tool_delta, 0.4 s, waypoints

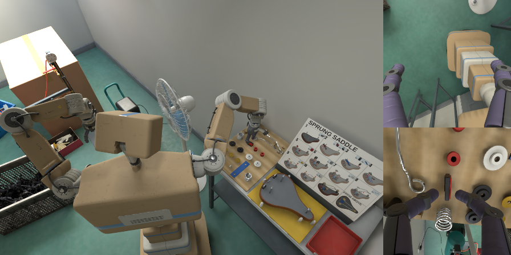R 282 1137 818, 0 100 -1, -70 -1 -72, 24, tips 0 -21 146, 0 20 146. L -525 915 701, 0 100 0, 99 0 13, 126, tips 0 75 146, 0 -74 147. Base. Camera 1203, -5 77 63, 100 7 0

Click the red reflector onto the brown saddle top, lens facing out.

R501501528501500500501t500500500i500500500 L500500500 B500500500
